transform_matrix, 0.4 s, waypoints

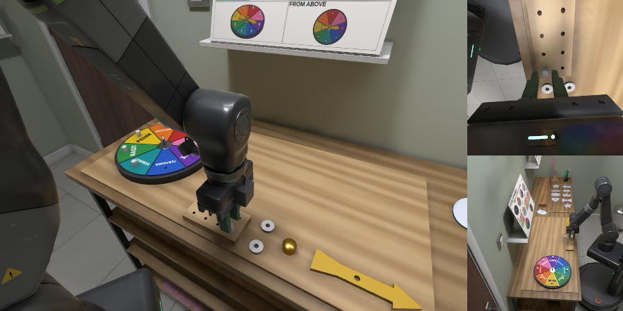R 338 121 63, 0 0 -100, 82 57 0, 23. Base. Camera 241 -153 444, 30 73 -61, 91 -41 -5
matrix: -0.571 0.821 -0.001 0.338 0.821 0.571 0.000 0.121 0.001 0.000 -1.000 0.063; gripper: 0.023
base: 0.000 0.000 0.000

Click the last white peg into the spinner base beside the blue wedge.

matrix: -0.570 0.822 0.000 0.338 0.822 0.570 0.000 0.121 0.000 0.000 -1.000 0.044
